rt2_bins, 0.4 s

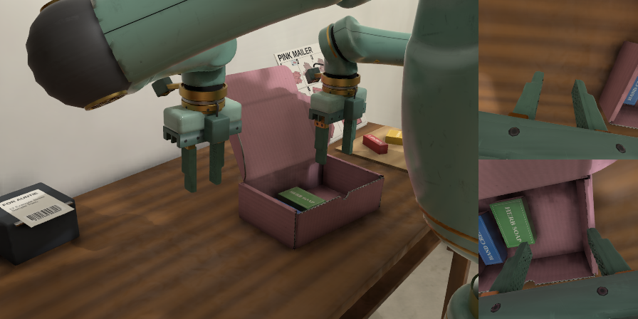R 385 26 106, 1 0 -100, 22 -98 0, 68. L 335 326 135, 4 1 -100, 17 -99 -1, 36. Base. Camera -317 619 463, 81 -44 -38, -48 -88 0

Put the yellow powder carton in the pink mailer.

0 137 75 129 128 128 139 85 128 128 128 128 128 128 172 128 128 128
